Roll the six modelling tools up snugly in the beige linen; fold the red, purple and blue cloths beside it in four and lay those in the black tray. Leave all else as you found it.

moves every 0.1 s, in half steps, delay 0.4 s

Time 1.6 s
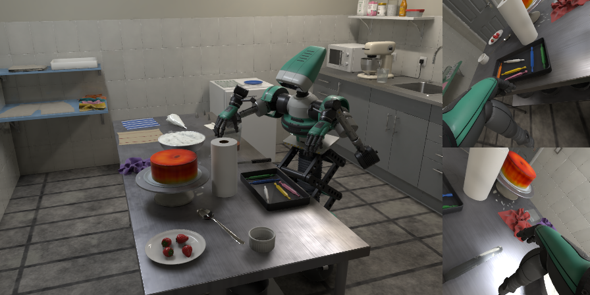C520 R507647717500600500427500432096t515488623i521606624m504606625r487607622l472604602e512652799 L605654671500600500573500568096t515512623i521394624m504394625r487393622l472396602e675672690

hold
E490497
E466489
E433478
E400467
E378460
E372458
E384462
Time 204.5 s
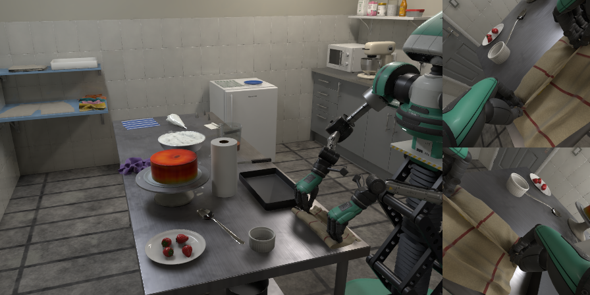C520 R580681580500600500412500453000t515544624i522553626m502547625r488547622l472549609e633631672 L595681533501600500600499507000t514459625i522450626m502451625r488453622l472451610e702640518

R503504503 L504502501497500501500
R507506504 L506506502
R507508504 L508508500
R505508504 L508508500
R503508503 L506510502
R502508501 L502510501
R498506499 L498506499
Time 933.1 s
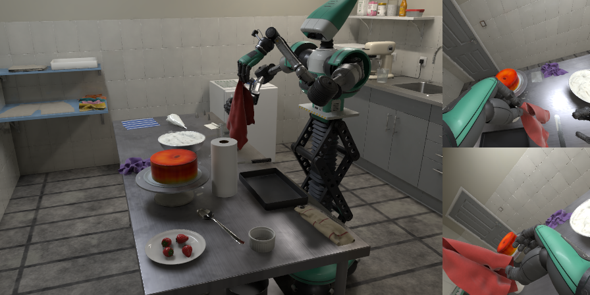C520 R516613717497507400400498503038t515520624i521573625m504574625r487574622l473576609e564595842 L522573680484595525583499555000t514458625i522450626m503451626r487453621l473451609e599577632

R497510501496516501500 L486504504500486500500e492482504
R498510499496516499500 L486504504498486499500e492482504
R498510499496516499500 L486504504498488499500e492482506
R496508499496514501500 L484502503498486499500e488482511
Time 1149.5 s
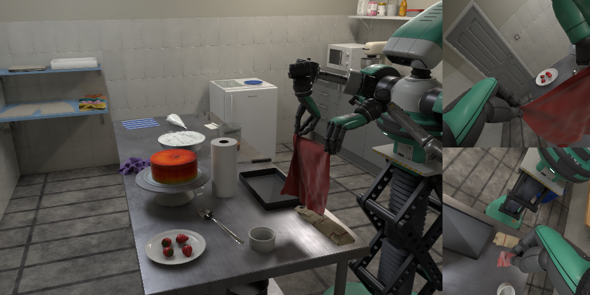C520 R570603579458591495590542512000t513540625i520551626m504549626r487547622l472549609e589562652 L585604533465593487587537531000t513461626i521449626m505451626r488453622l472451609e667603479

B500506500
hold
hold
hold
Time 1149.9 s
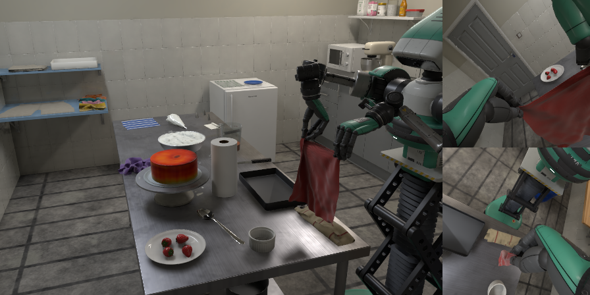C520 R573603568458591495590542512000t513540625i520551626m504549626r487547622l472549609e592562643 L588604522465593487587537531000t513461626i521449626m505451626r488453622l472451609e669603471

hold
hold
R501500498500500500500 L501500498
hold
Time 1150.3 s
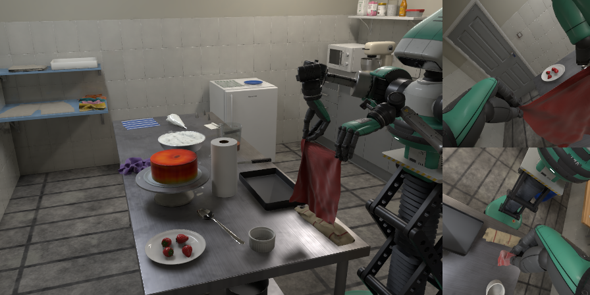C520 R573603569458591495590542512000t513540625i520551626m504549626r487547622l472549609e592562643 L588604523465593487587537531000t513461626i521449626m505451626r488453622l472451609e669603470

hold
hold
hold
hold
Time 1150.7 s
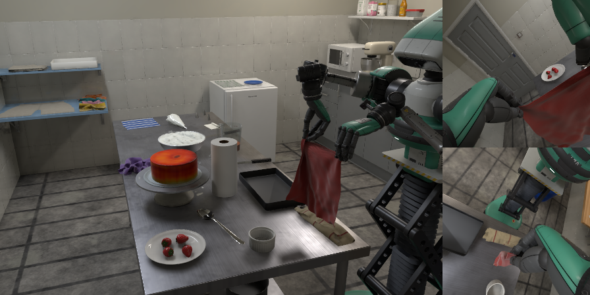C520 R573604568458591494590542512000t513540625i520551626m504549626r487547622l472549609e592562643 L588604523465593487587537531000t513461626i521449626m505451626r488453622l472451609e669603470

hold
hold
hold
hold
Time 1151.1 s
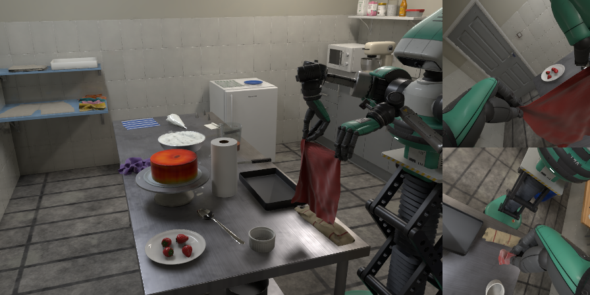C520 R573604569458591494590542512000t513540625i520551626m504549626r487547622l472549609e592562643 L588604523465593487587537531000t513461626i521449626m505451626r488453622l472451609e669603471

hold
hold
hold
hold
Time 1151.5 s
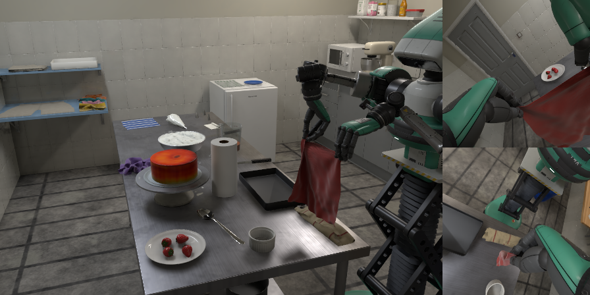C520 R573604569458591494590542512000t513540625i520551626m504549626r487547622l472549609e592562643 L588604523465593487587537531000t513461626i521449626m505451626r488453622l472451609e669603471

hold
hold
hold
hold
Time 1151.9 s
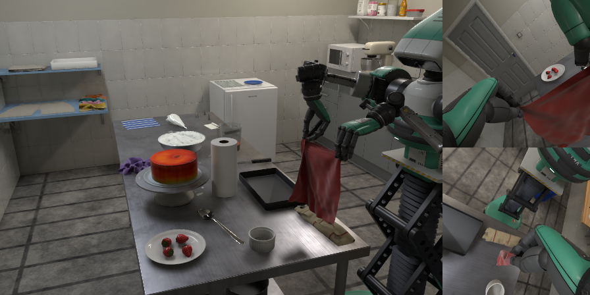C520 R573604569458591494590542512000t513540625i520551626m504549626r487547622l472549609e592562643 L588604523465593487587537531000t513461626i521449626m505451626r488453622l472451609e669603471

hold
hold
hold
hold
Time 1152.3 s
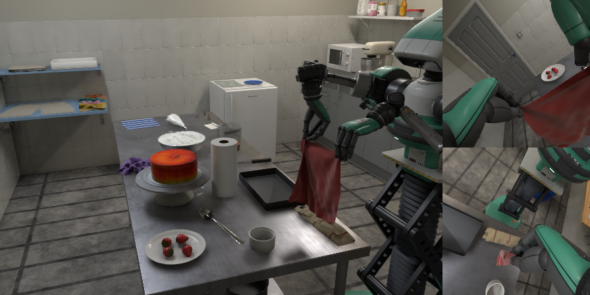C520 R573604569458591494590542512000t513540625i520551626m504549626r487547622l472549609e592562643 L588604523465593487587537531000t513461626i521449626m505451626r488453622l472451609e669603471

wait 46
R501500503500502500500 L501502498
R501502504496502501500 L501504498502500501500
R499506504492504499500 L500508500
R499510504487508500500 L500510500504500501500
R501514504483510500500 L503514499506500500500
R501516504479510499500 L503516497506500500500
R499516504477510498500 L501518498506502502500
R499516504477512498500 L500518500506502502500
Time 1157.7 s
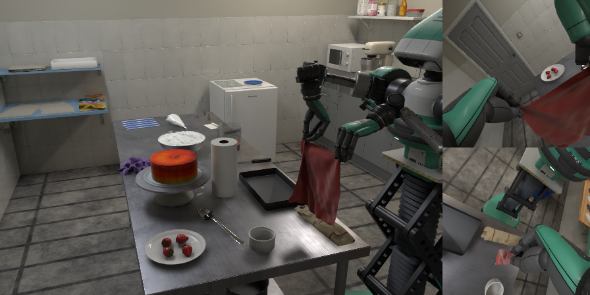C520 R573605569458590490590542507000t513540625i520551626m504549626r487547622l472549609e592564646 L588606523465593488587537532000t513461626i521449626m505451626r488453622l472451609e670604470

R501518503479512499500 L500518500506500500500
R501518503479512499500 L502518501506500500500
R501518503477510498500 L502518501506500500500
R501518503477510498500 L502516501506500502500
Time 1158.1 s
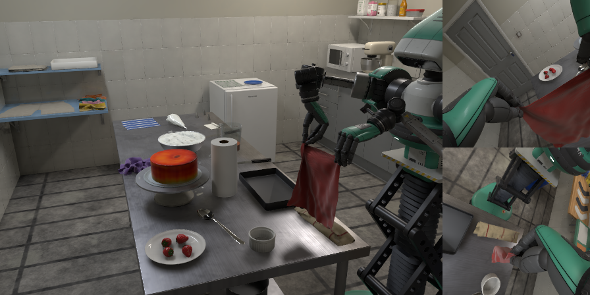C520 R573608569458588480591542493000t513540625i520551626m504549626r487547622l472549609e593568655 L588609523464593492587537533000t513461626i521449626m505451626r488453622l472451609e673606470

R501518503477510498500 L502516501504500501500
R501518503477512498500e517514542 L502518501504500501500
R502518501479512499500 L502518501506500500500
R504516501478510501500 L502518501506502500500
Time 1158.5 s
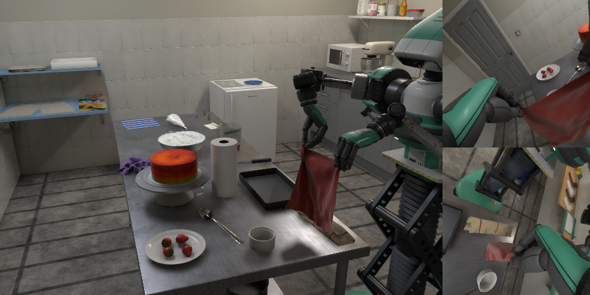C520 R573612569456585470590539480000t513541625i520551626m504549626r487547622l472549609e595573663 L589613524464593496587535534000t513461626i521449626m505451626r488453622l472451609e676607469

R504518501477510500500 L504518501506502500500
R503518503477510498500 L502516501506500502500
R503518503482510498500 L502514501
R501514503484508499500 L500514500504500501500
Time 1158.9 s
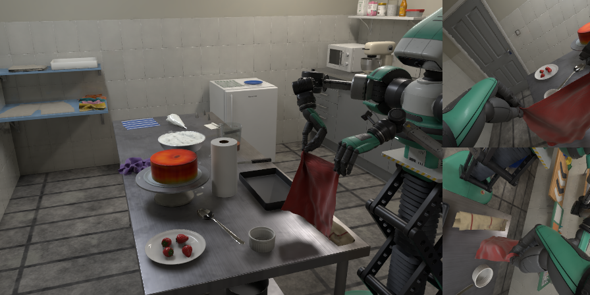C520 R573617569453579459587534465000t513541625i520552626m504549626r487547622l472549609e598576671 L589617524463593500587534535000t513461626i521449626m505451626r488453622l472451609e679608469

R499510502487504500500 L500510500
R499506502492504499500 L500504500502500501500
R500502500496502501500
L502500501
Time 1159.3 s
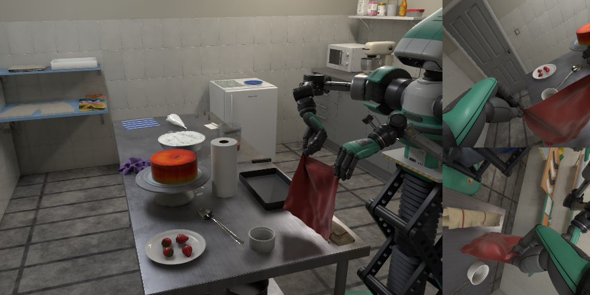C520 R574619569451574453585528456000t513541625i520552626m504549626r487547622l472549609e602580678 L589620524462593503587534536000t513461626i521449626m505451626r488453622l472451609e682609468

hold
hold
hold
hold
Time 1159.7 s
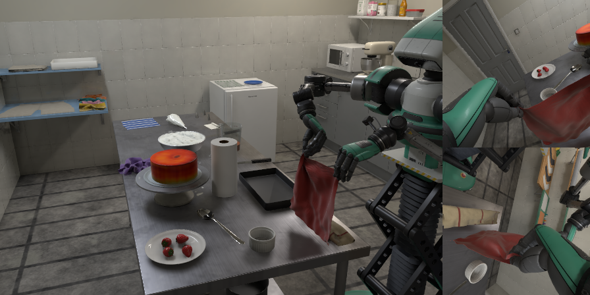C520 R574620569450572451584526453000t513541625i520552626m504549626r487547622l472549609e603581680 L589621524462593504587534537000t513461626i521449626m505451626r488453622l472451609e682609468

hold
hold
hold
hold
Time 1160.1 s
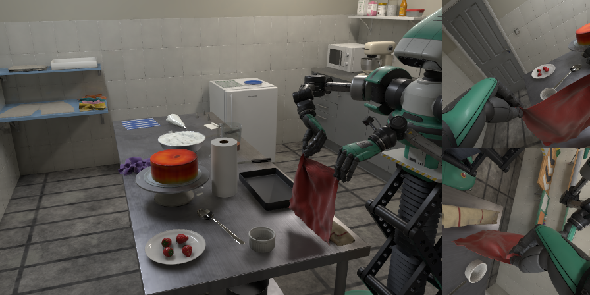C520 R574620569451572451584526453000t513541625i520552626m504549626r487547622l472549609e603581680 L589621524462593504587534537000t513461626i521449626m505451626r488453622l472451609e683609468

hold
hold
hold
hold
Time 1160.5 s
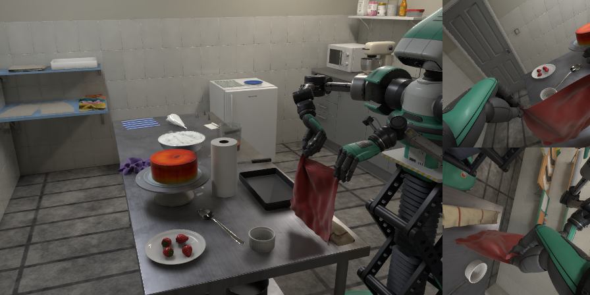C520 R573620569451572451584526453000t513541625i520552626m504549626r487547622l472549609e603581680 L589621524462593504587534537000t513461626i521449626m505451626r488453622l472451609e683609468

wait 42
R502502501 L500500500
R504504501503498499500 L502502501
R505508504505496498500 L506506502
R507510505508494496500 L507508505
R509512505508494494500 L507512505
R509514505508494494500 L507514505
R507518505506494496500 L505516504
R504520501505496498500 L501518503
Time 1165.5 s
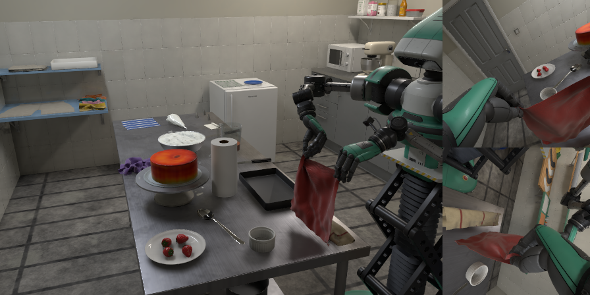C520 R574622570453574452586527456000t513541625i520552626m504549626r487547622l472549609e603582679 L590622525462592504587534537000t513461626i521449626m505451626r488453622l472451609e683610468

R498520499503498499500 L496518501
R490518499 L492518499
R484516497 L484518497
R479514495 L479514493
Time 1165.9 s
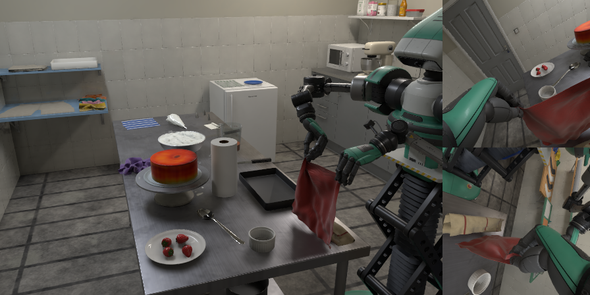C520 R576626571457578454588526461000t513541625i520552626m504549626r487547622l472549609e602582677 L591625525462593504587534537000t513461626i521449626m505451626r488453622l472451609e684611469

R475512491 L474510489
R472510490 L472510488
R472510488 L472510488e489498500
R472512488e489500482 L472510490
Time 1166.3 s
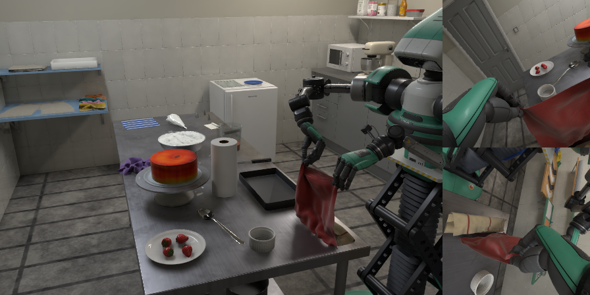C520 R573629570458578454589526462000t513541625i520552626m504549626r487547622l472549609e601584676 L588629525462593504587534537000t513461626i521449626m505451626r488453622l472451609e684612470

R474514491e489498482 L472514490
R475514491 L473516493502500501500
R475518491 L475518491
R475518491 L475516491
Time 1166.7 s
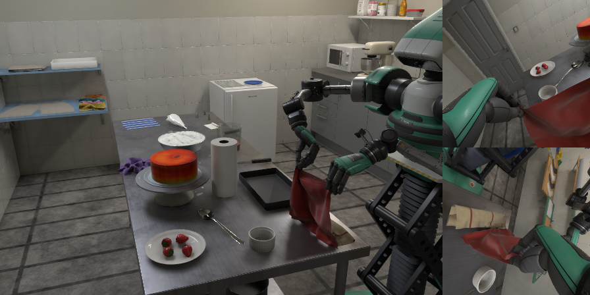C520 R566632567458578454589526462000t513541625i520552626m504549626r487547622l472549609e599585672 L581632522462593504587534536000t513461626i521449626m505451626r488453622l472451609e682613470

R475518491 L475518491
R475518491 L475518491
R475518493 L476520490
R477520492 L476520490
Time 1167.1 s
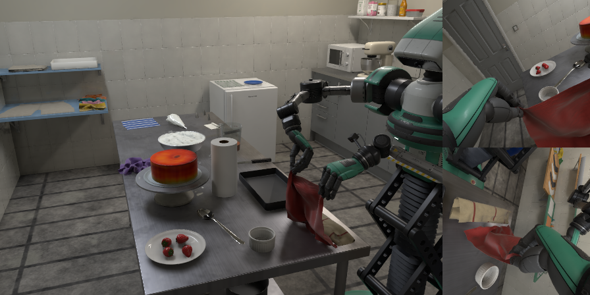C520 R561636566458578454589525462000t513541625i520552626m504549626r487547622l472549609e597586668 L576635520462593504587533537000t513461626i521449626m505451626r488453622l472451609e680614471

R477522492 L478520490
R479522493 L479520493
R479522495 L479522493
R479522493 L479522493
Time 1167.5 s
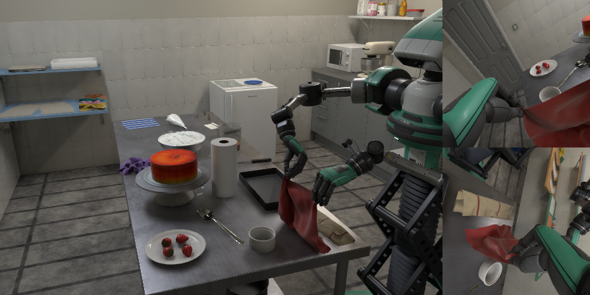C520 R556640564458578454589525461000t513541625i520552626m504549626r487547622l472549609e595588664 L571639518463593504587533537000t513461626i521449626m505451626r488453622l472451609e678616473

R477522492 L479522493
R477522492 L479524493
R477522492 L480524491
R479522493 L482524492
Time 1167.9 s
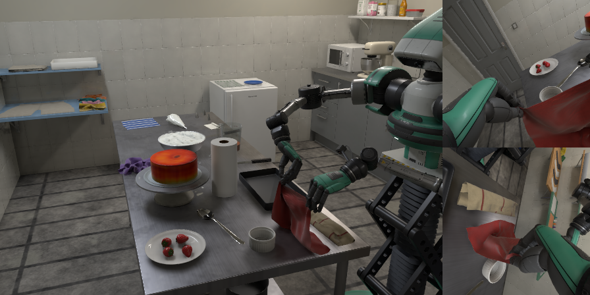C520 R551645562458578454589525462000t513541625i520552626m504549626r487547622l472549609e594591660 L566644517462593505587533537000t513461626i521449626m505451626r488453622l472451609e676617475

R480524495 L481524493
R481524493e495504477 L481526493e489502507
R481524493 L482526496
R481524493 L483522494
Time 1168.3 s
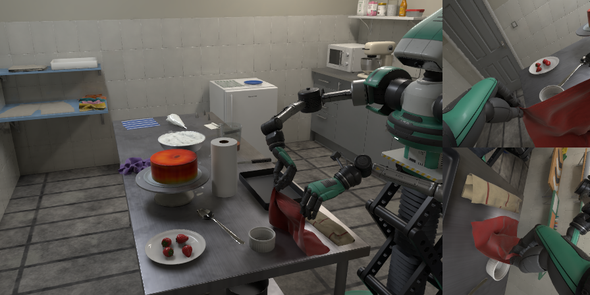C520 R547649561458578454589525462000t513541625i520552626m504549626r487547622l472549609e593593655 L562649515462593504587533537000t513461626i521449626m505451626r488453622l472451609e675619477

R485526495 L485522495
R489520494 L487520495
R492514497 L491514497
R494508500 L494508498
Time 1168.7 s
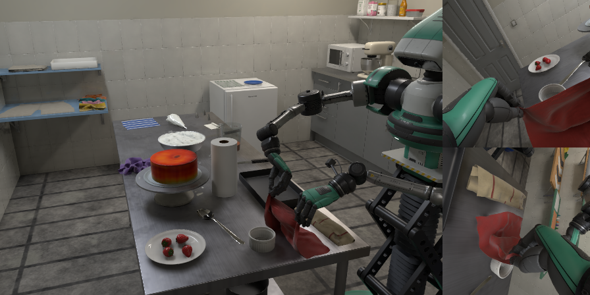C520 R543655560458578454589525462000t513541625i520552626m504549626r487547622l472549609e593595651 L558654514462593505587533537000t513461626i521449626m505451626r488453622l472451609e673620478

hold
R500500500
hold
R500500500
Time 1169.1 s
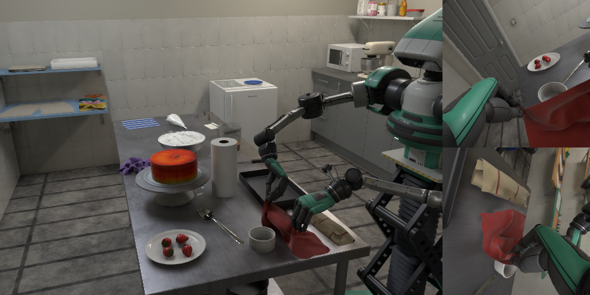C520 R541658559458578454589526461000t513541625i520552626m504549626r487547622l472549609e593597648 L556658513462593504587533537000t513461626i521449626m505451626r488453622l472451609e672621480

hold
hold
hold
hold
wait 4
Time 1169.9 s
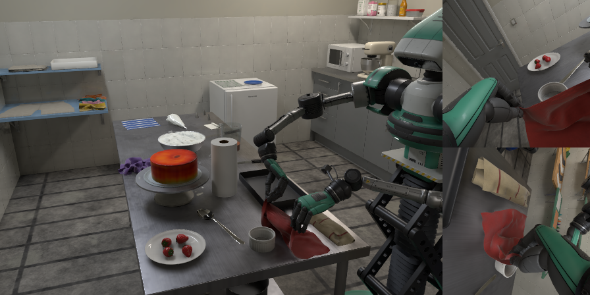C520 R541658559457578454589526461000t513541625i520552626m504549626r487547622l472549609e593597648 L556658513462593504587534537000t513461626i521449626m505451626r488453622l472451609e672621480

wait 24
R504500501 L504500501
R506500502 L508500503
R510500501 L513502505
R514502503500498500500 L519504507498500499500
R518504504 L525506509
R518506504 L527508507
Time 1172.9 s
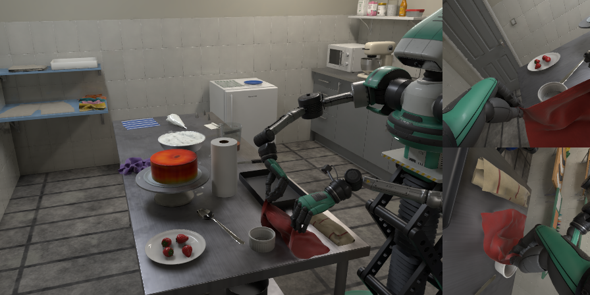C520 R541659559457578454589526461000t513541625i520552626m504549626r487547622l472549609e593597648 L557658513462593504587534537000t513461626i521449626m505451626r488453622l472451609e672621480

R518508504 L529510508
R520510505 L529512508
R520512505 L529514508
R520514505 L529516508
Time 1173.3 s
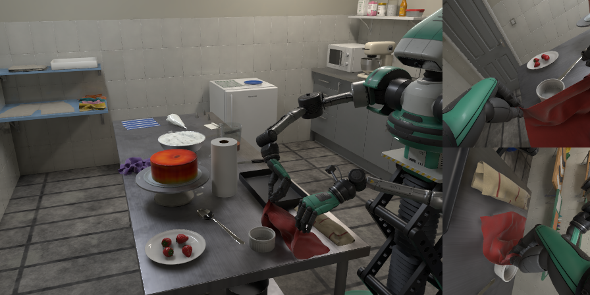C520 R545659560458578454589526462000t513541625i520552626m504549626r487547622l472549609e593597651 L561659515462593504587534537000t513461626i521449626m505451626r488453622l472451609e675622479

R520516505 L528516505
R520516505501498498500 L525516507e515500495
R520516505503496497500 L525518507498500499500e512500496
R520516505506496496500 L525518507496500499500
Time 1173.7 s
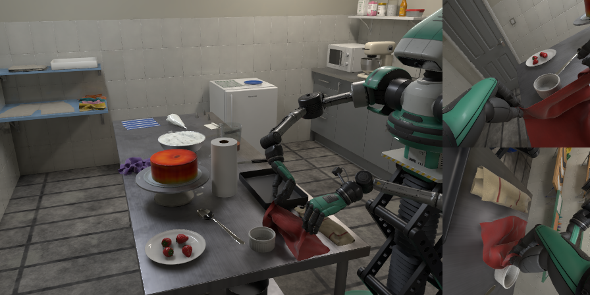C520 R549662560458578454589526462000t513541625i520552626m504549626r487547622l472549609e594598654 L567662516462593504587534537000t513461626i521449626m505451626r488453622l472451609e680623478

R520518505510494495500e497494490 L525520509494500498500
R520518505513492494500 L525520509494500498500
R518516502513492492500 L525520509494500498500
R518520504513492492500 L523520506494500498500
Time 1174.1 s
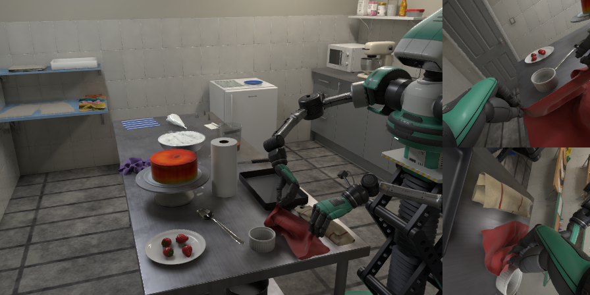C520 R553666561460580454590525464000t513541625i520552626m504549626r487547622l472549609e595599655 L573666518463593502587534536000t513461626i521449626m505451626r488453622l472451609e683623477

R516520503511494493500 L521522505494500498500
R513522505508494496500 L519524507494500498500
R514524503505496498500 L518524508
R514526503 L519524507
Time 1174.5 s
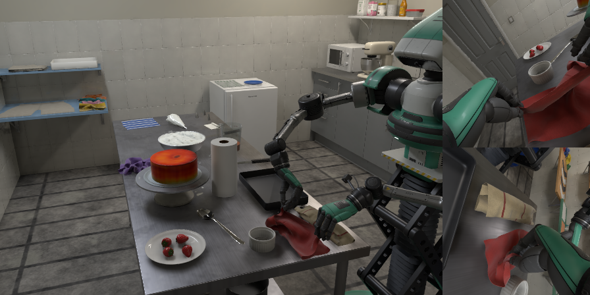C520 R557670563467586461593523473000t513540625i520551626m504549626r487547622l472549609e594599651 L578671519464593498587534535000t513461626i521449626m505451626r488453622l472451609e686625478

R512524502503500499500 L516524503
R509520503 L514520503
R506514502 L509514503
R504508501 L506508502
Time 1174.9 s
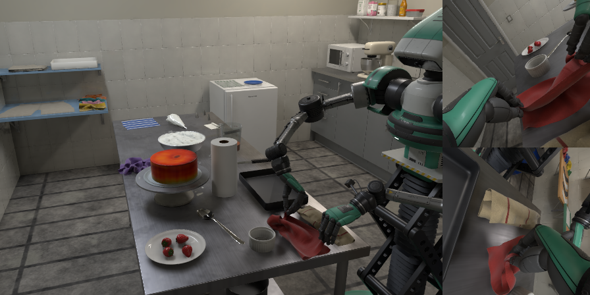C520 R560675563470588463594522475000t513540625i520551626m504549626r487547622l472549609e594601649 L582675520465594496588534534000t513461626i521449626m505451626r488453622l472451609e688626478

R502504501 L502504501
hold
hold
hold
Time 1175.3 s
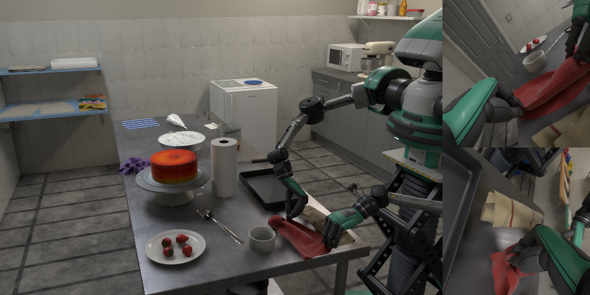C520 R561678563470588463594522476000t513540625i520551626m504549626r487547622l472549609e595602649 L584679521465594496588534534000t513461626i521449626m505451626r488453622l472451609e689627479

R499502502 L498504499
R497506501 L496508499
R497510501 L496510499
R500510500 L498510499501500498500
R500506500 L498506499
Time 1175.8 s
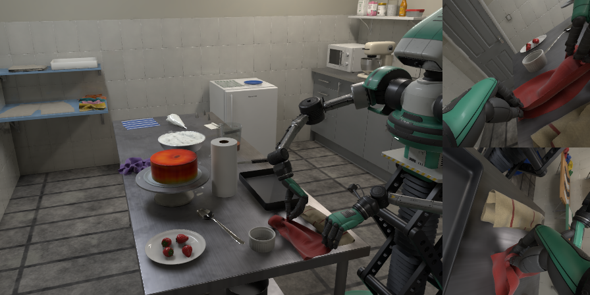C520 R561679564470588463594522476000t513540625i520551626m504549626r487547622l472549609e595602649 L584679521465594496588534534000t513461626i521449626m505451626r488453622l472451609e689628479

hold
hold
hold
hold
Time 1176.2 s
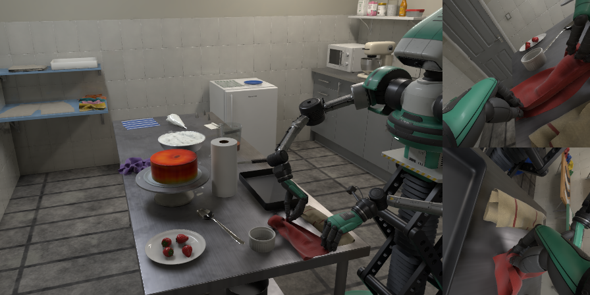C520 R561681564470588463594522476000t513540625i520551626m504549626r487547622l472549609e595603648 L583681521466594496588533534000t513461626i521449626m505451626r488453622l472451609e689628480

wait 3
Rt503515494i500491497m500497498r500503500l499503501 Lt503479493i499510496m500503498r500497500l499497501
R499498502t502499498i501507501m500509500r499514502l498512501 L501500498t502495498i500495501m499491500r499489501l498488502
Rt502483500i500518500m500522500r499523501l499523501 Lt502513499i500484501m499483501r499480502l499481501
Rt502479500i500522500m501524500r500522500l500523500 Lt502517498i499479500m500481500r500481500l501480500
Ri500518498m500516499r501514499l501512499 Lt501519499i499482499m500488499r501488499l501488499
Rm500509500r501507499l502507499 Lt500510499i500490498m500492499r501492499l501492499
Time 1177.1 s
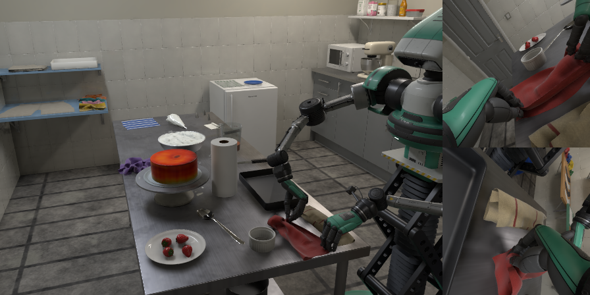C520 R561681564470588463594522476000t513540625i521552626m503550626r487551622l471553610e595603648 L583681521466594496588533534000t513462626i522449626m504448626r487450622l471447610e689628480

Rm500503500 Li500497499l501496499
Rm500501500
hold
hold
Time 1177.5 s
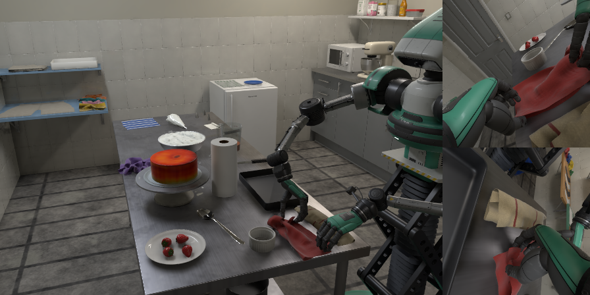C520 R561680564470588463594522476039t515520625i521574625m504574625r487573622l472574610e595603648 L583681520466594496588533534034t515478624i521428626m504430625r488431622l472428610e689628480

Rt500501500 L500498500t500499500
R498498499
R497496501 L498498499497500501500
R497496503498502499500 L496498499
R499496504
R501498504 L498496499
R500496506
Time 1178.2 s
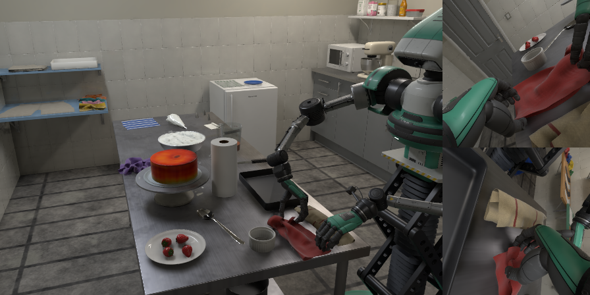C520 R561680564470588463594522476040t515519624i521575625m504575625r488574622l473576610e595603648 L583681520466594496588534534036t515479624i521428625m504428625r488428622l473425609e689628480

R499494508 L498494499
R501494509 L501494498
R505492510e497488514 L503492499e499492491
R504492512 L503492497
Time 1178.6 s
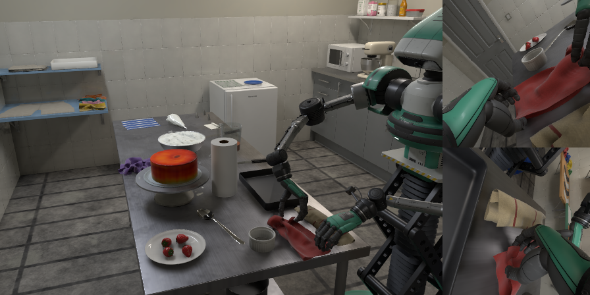C520 R561680565470588463594521475040t515519624i521575625m504575625r488574622l473576610e595603650 L582680520465594495588534534036t515478624i521428625m504428625r488428622l473425609e689628480

R504490514 L503488497
R505486515 L505484498
R505478517 L505478498
R504472518 L505472498
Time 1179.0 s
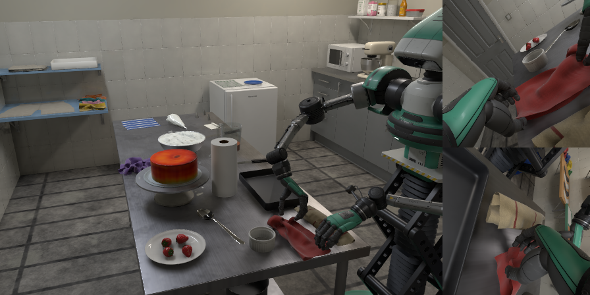C520 R561678567470588463594522475040t515519624i521575625m504575625r488574622l473576610e595601652 L582679520465594495588534534036t515478624i521428625m504428625r488428622l473425609e688627479

R504468518502502501500 L503466497
R504464518503508499500 L504464495
R503462516506512496500 L503464492
R500460513506516494500 L504466495
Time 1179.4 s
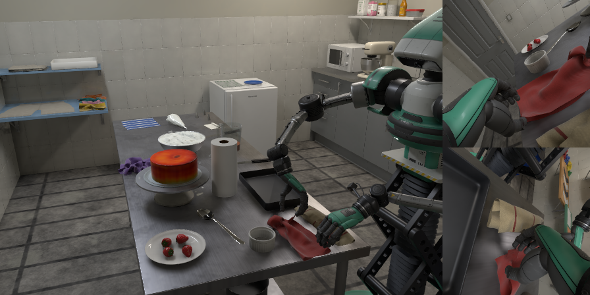C520 R562675570470588463594522475040t515519624i521575625m504575625r488574622l473576610e595599657 L583676519465594495588534534036t515478624i521428625m504428625r488428622l473425609e689625477

R494460511509522493500 L502466494
R492460510510524491500 L501466496
R492460512510526491500e496472505 L501466496
R494460511510526491500 L503466497
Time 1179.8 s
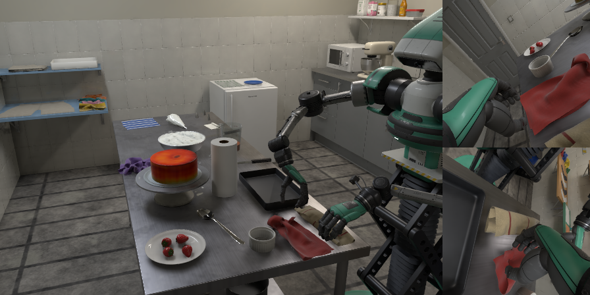C520 R562667574469589467593521469040t515519624i521575625m504575625r488574622l473576610e596596661 L584668518465594495588534534036t515478624i521428625m504428625r488428622l473425609e690623475

R494458511512526491500 L501466496
R494460511512524491500 L501466496e496484488
R492460510509524493500 L502466494
R493464508509524493500 L501468496
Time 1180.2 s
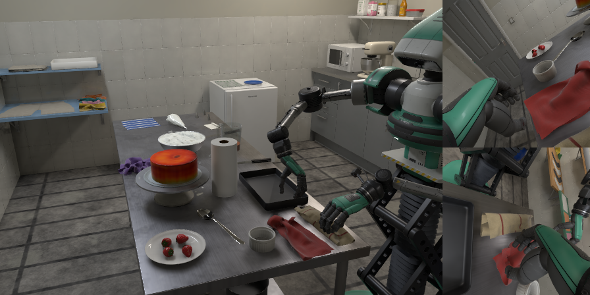C520 R561659576470593479587518454040t515519624i521575625m504575625r488574622l473576610e595590663 L584661517465594495588534534036t515478624i521428625m504428625r488428622l473425609e690620473

R493466508509522493500 L501472498
R495474507506516494500 L501478498
R498482506503510497500 L501484498
R499490504503506499500 L500492500
